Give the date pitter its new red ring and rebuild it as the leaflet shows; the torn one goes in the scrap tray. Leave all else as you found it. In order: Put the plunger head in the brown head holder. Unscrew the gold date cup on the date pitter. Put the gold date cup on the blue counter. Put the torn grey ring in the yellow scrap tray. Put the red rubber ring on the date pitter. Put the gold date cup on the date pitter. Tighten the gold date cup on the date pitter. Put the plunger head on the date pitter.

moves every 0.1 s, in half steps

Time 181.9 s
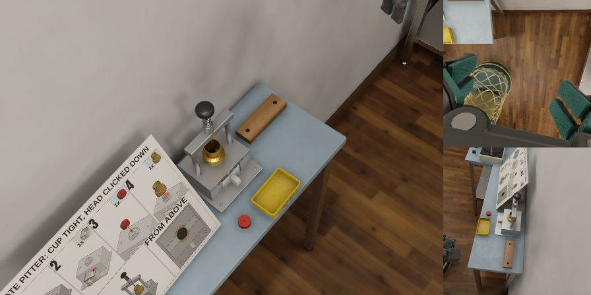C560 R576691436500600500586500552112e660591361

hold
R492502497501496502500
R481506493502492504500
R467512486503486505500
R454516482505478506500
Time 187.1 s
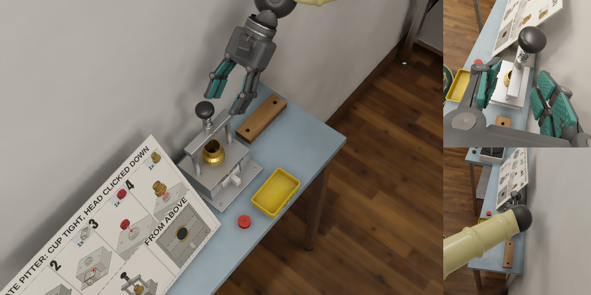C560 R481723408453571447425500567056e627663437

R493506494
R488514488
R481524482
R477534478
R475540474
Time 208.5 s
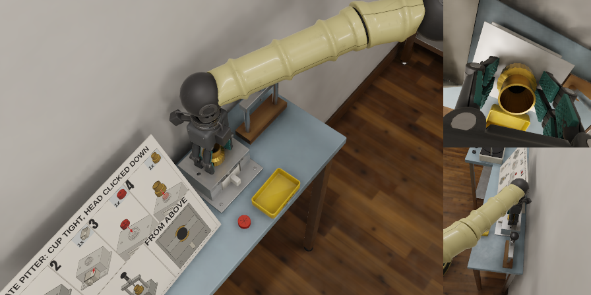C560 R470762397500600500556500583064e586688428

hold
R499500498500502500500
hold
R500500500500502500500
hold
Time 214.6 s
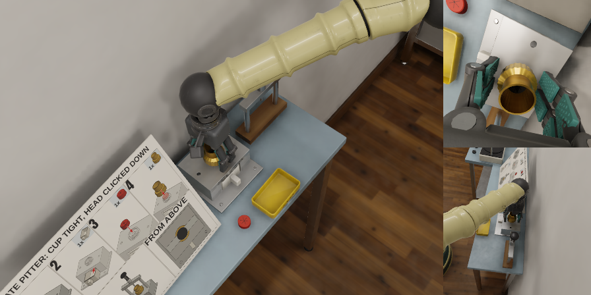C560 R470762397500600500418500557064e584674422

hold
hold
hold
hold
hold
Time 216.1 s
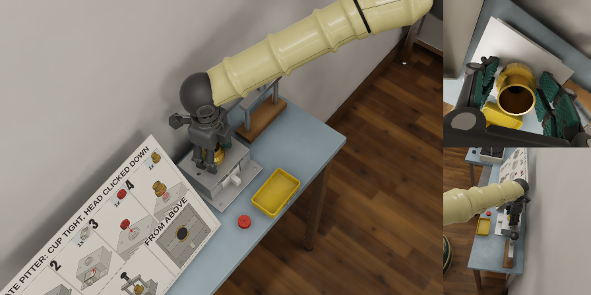C560 R470762397500600500553500585064e581661413

R500498500500594500500e490468469
R500500500500596500500
R500500500500596500500e487468466
R499498498500592500500
R499498498500576500500e489474472
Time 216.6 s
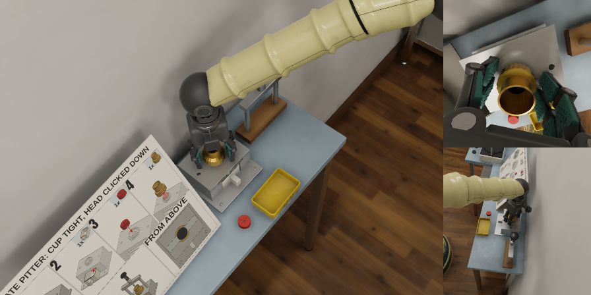C560 R470762397500600500599500514064e578651404

R499498498500554500500
R501500502500528500500
R500500500500508500500
hold
R500500500500500500500
R500498500500500500480
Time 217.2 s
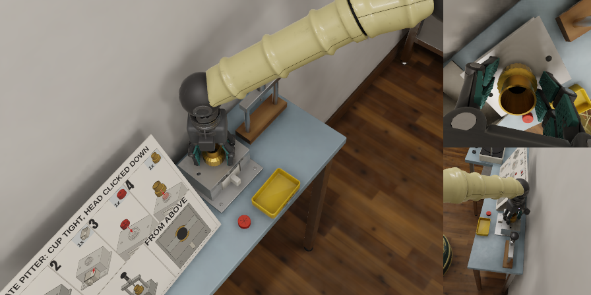C560 R470762397500600500600500495064e577649401

hold
hold
hold
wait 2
R500500500500496500500
R500500500500476500500
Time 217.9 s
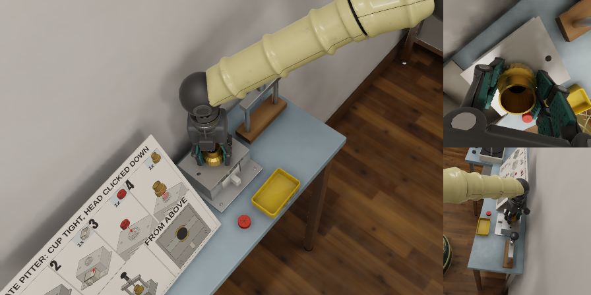C560 R470761397500600500600500496050e577649401

R500500500500450500500e510520522
R500500500500426500500
R501498502500410500500e516534539
R501498502500404500500
R501498502500404500500e513536538
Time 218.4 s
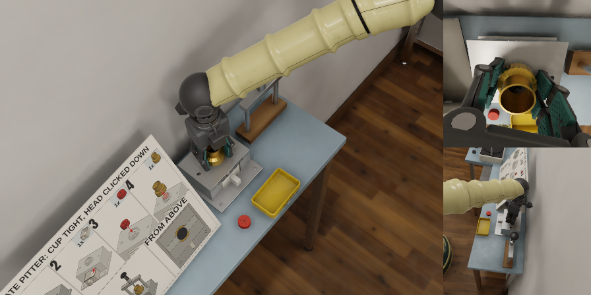C560 R470761397500600500579499562050e580656409

R501498502500404500500
R501498502500404500500e510538531
R501498502500404500500
R500498500500402500500e508536527
R500500500500402500500
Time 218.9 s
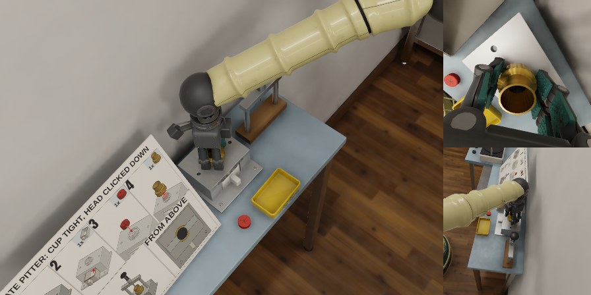C560 R470761397500600501499499600050e583665417

R500500500500402500500e506534522
R500500500500402500500
R501498502500408500500e506532517
R501498502500424500500
R501498502500444500500
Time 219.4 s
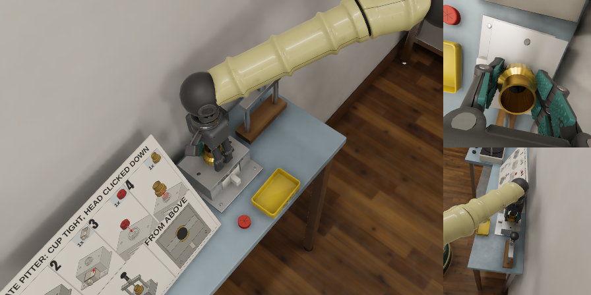C560 R470761397500600500424500565050e584674422

R501498502500470500500
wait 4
R500496500
hold
hold
R500494500
hold
hold
R500500500
hold
hold
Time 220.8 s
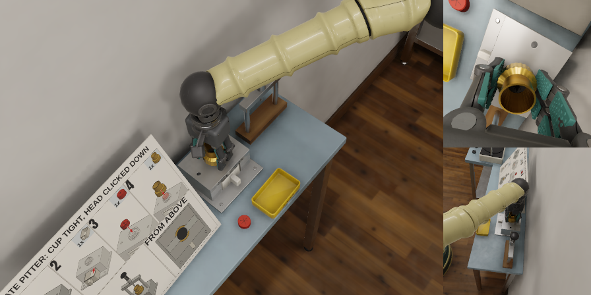C560 R470761397500600500416500554050e584674422

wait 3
R500500500500502500515
R500500500500502500512
hold
hold
R499500498500514500500
